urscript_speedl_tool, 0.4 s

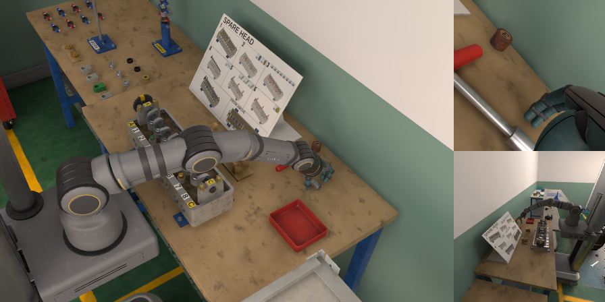R 285 1084 933, 0 100 0, 82 0 57, 51, tips 13 7 104, 18 70 105, 4 71 105. Base. Camera 1101, 1 72 70, 100 -2 0

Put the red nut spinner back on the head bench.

speedl(in_tool([0.001, -0.024, -0.104, 0.00, 0.00, -0.29]), a=5)
rq_move(96)
set_thumb([0.000, 0.000, 0.000])
set_index([0.000, 0.000, 0.000])
set_middle([0.000, 0.000, 0.000])
set_base([0.000, 0.000, 0.000])
